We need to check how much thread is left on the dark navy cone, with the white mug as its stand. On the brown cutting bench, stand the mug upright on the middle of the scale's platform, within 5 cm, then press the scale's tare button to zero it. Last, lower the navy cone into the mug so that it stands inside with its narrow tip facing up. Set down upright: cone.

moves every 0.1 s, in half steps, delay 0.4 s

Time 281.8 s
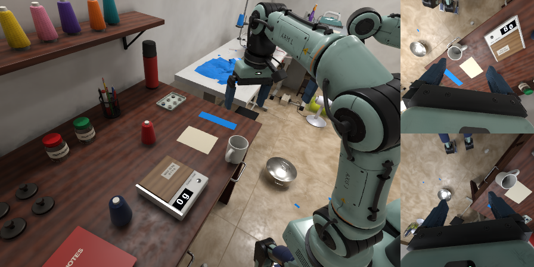C543 R604584393500600500403500476094e669538358 L538584377500600500403500476094e563535307

hold
L502504502500504500500
L504512506500508500500
L507522514500514500500
L511530521500518500500
L514538525500524500500
L518544527500526500500
L520548529500530500500
L522552531500532500500
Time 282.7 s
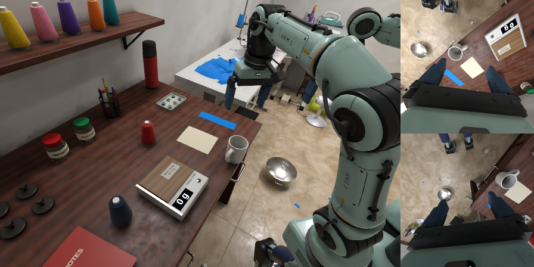C543 R604584393500600500403500476094e669538358 L539586378500600500402500480094e563535308

L522554531500534500500
L520558529500536500500
L520562529500538500500
L520564531500538500500
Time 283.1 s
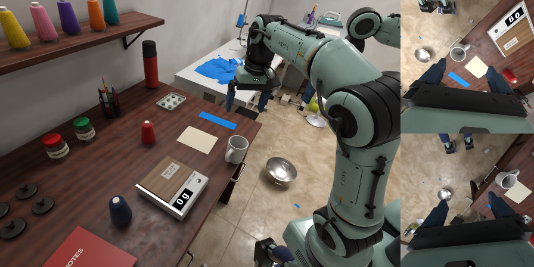C543 R604584393500600500403500476094e669538358 L541592382500600500400500494094e562536311

L520566531500538500500
L518566529500538500500
L516566525500538500500
L515564521500536500500
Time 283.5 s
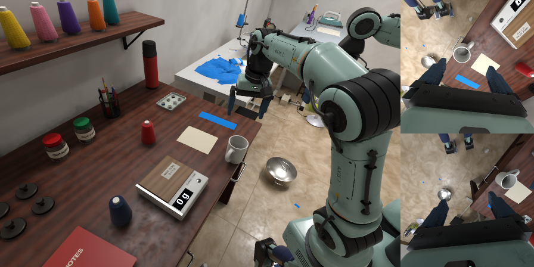C543 R604584393500600500403500476094e669538358 L545601387500600500401500513094e561537315

L511564517500534500500
L509562513502532500500
L505558508502530500500
L504554504500528500500
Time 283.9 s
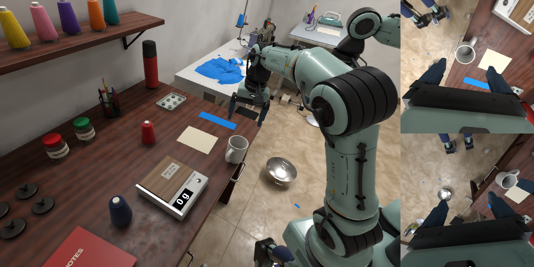C543 R604584393500600500403500476094e669538358 L547610391500600499405500530094e560538318

L502548504500526500500
L502542504500522500500
L502532504500516500500
hold
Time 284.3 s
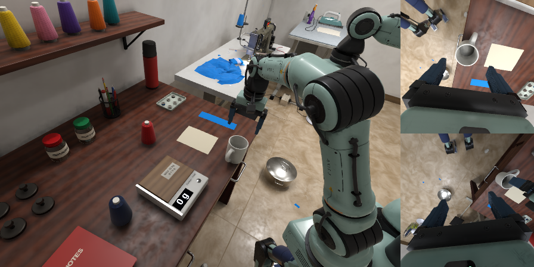C543 R604584393500600500403500476094e669538358 L549620393500600500412500547094e559539322

hold
hold
hold
L500510500
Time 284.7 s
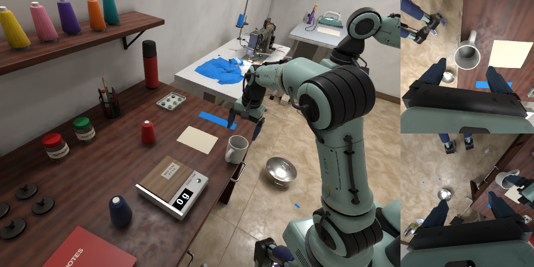C543 R604584393500600500403500476094e669538358 L549627394500600500418500558094e558541325

L500520500
L500534498
L500544498
L500552498
L502556500
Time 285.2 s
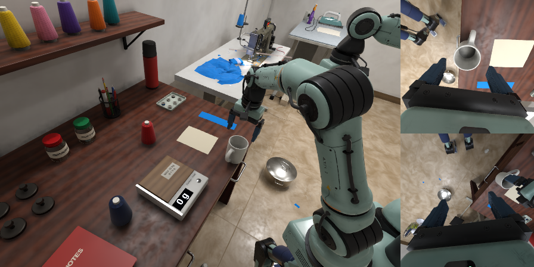C543 R604584393500600500403500476094e669538358 L549628394500600500419500559094e558541325

L502560500502500498500
L502562502
L500560500
L500556498
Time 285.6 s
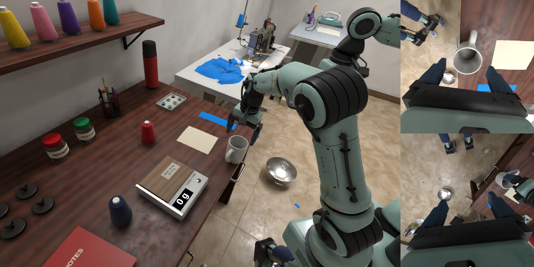C543 R604584393500600500403500476094e669538358 L549633393500600499419500559094e558542327

L500548498
L500540498
hold
L500514500
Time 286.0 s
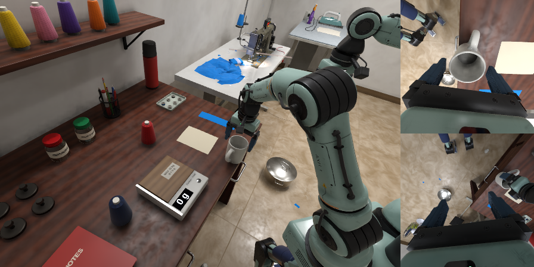C543 R604584393500600500403500476094e669538358 L549644394501600500419500559094e556545331

hold
hold
hold
hold
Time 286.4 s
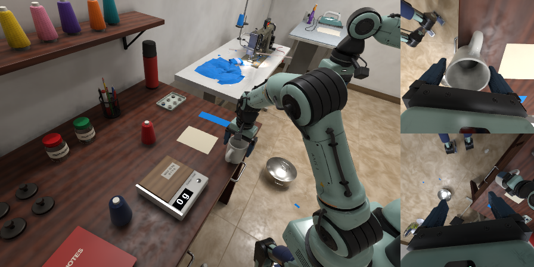C543 R604584393500600500403500476094e669538358 L549649393501600500419500559094e555546333

L500500500500500500493
hold
L500500500500500500493
hold
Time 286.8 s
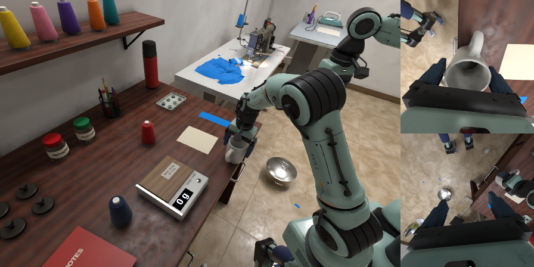C543 R604584393500600500403500476094e669538358 L549650393501600500419500559094e555546333

L502500500500500500493
hold
L502500500500500500493
hold
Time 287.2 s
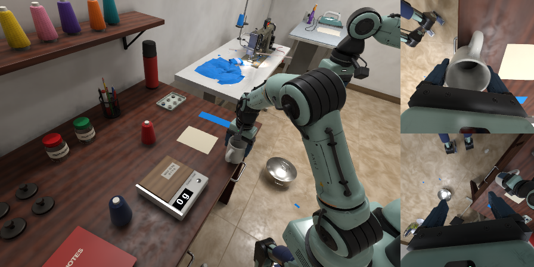C543 R604584393500600500403500476094e669538358 L549650393501600500419500559081e555546333

hold
L500488500
L502474500
L502454500500498500500
L502442500
L500430498500496500500
L494428496
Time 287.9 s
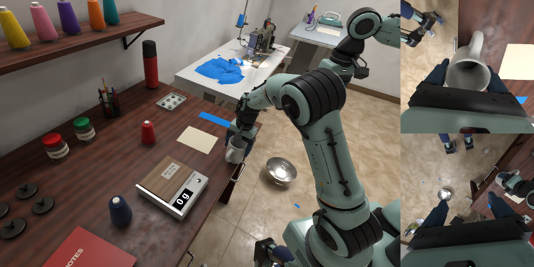C543 R604584393500600500403500476094e669538358 L550650393501600500419500559081e555546333

L481426489500496500500
L465430482500496500500
L448440471500494500500
L432450464
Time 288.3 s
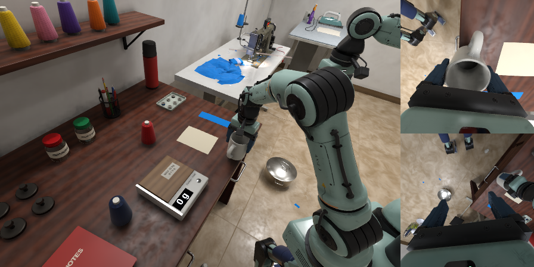C543 R604584393500600500403500476094e669538358 L550643393501600500418500558081e556544330

L421464457500494500500
L413472452
L411478450500494502500
L409482450
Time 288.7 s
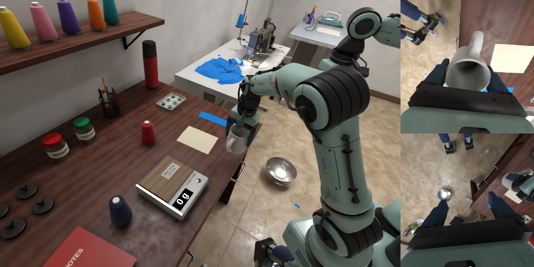C543 R604584393500600500403500476094e669538358 L545631391501600500417500556081e557541323

L407488448498494502500
L407494446498494500500
L407498444500494500500
L407500444500494500500
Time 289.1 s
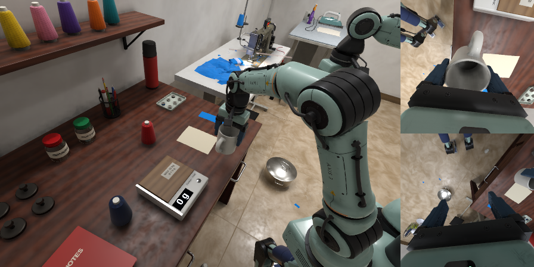C543 R604584393500600500403500476094e669538358 L532627384501600501416500554081e557540318

L407502444500494502500
L407502444500494502500
L405504446500494502500
L407504448
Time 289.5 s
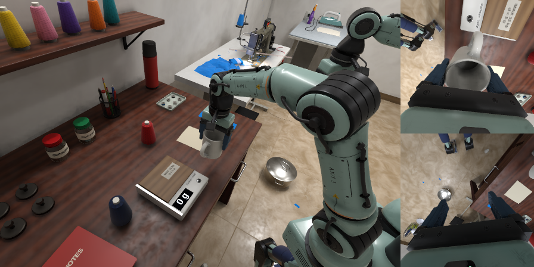C543 R604584393500600500403500476094e669538358 L519626377501600500414501551081e556540317

L411506452500496500500
L419506457500496500500
L424510459498494500500
L430514461
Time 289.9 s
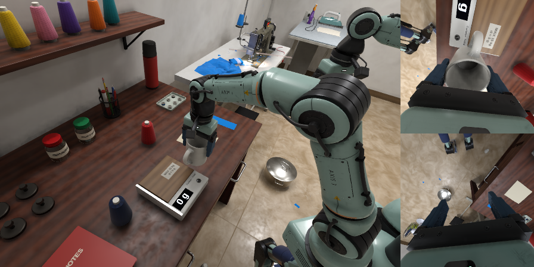C543 R604584393500600500403500476094e669538358 L503627367500600500412500548081e552542317

L440524466
L452532471500496502500
L469538482
L485538489
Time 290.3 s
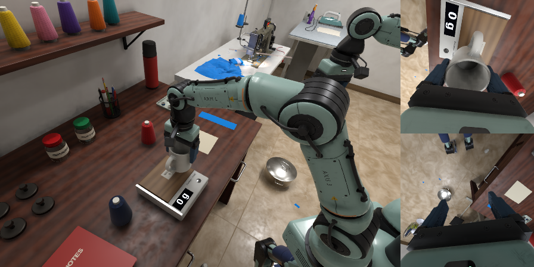C543 R604584393500600500403500476094e669538358 L490628361500600500411500546081e547546320

L494526496500498500500
hold
L500504500
hold
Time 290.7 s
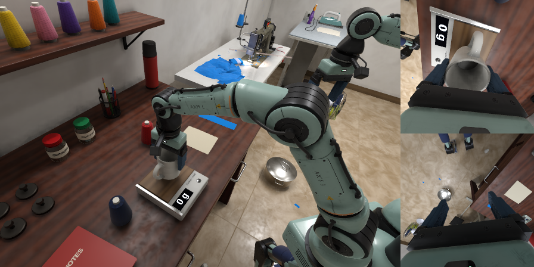C543 R604584393500600500403500476094e669538358 L483633357500600500411500545081e544549321

hold
hold
L502500500
L502502500
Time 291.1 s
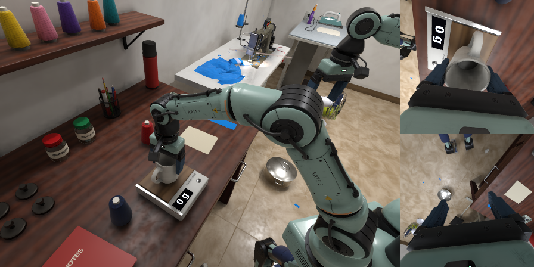C543 R604584393500600500403500476094e669538358 L483636356500600500410500544081e543549321

L502506500
L502506502
L500506502
L500504502
L500504502
L500504502
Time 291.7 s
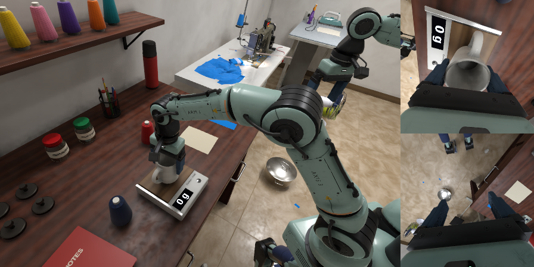C543 R604584393500600500403500476094e669538358 L483636356500600500410500544081e543550322

L500506500
L500506500
L500508500
L502506500
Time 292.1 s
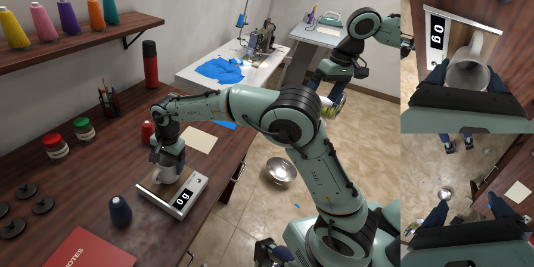C543 R604584393500600500403500476094e669538358 L483637357500600500410500544081e543550322

L500498500
hold
hold
L500498500
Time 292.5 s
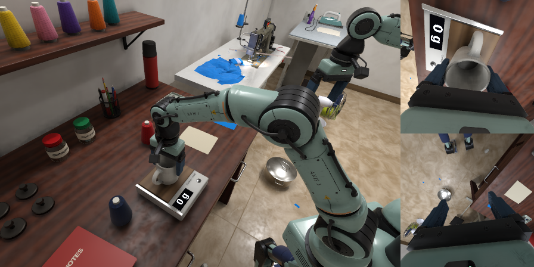C543 R604584393500600500403500476094e669538358 L483638357500600500410500544081e542550322

hold
hold
L500498500500500500514
L500500500
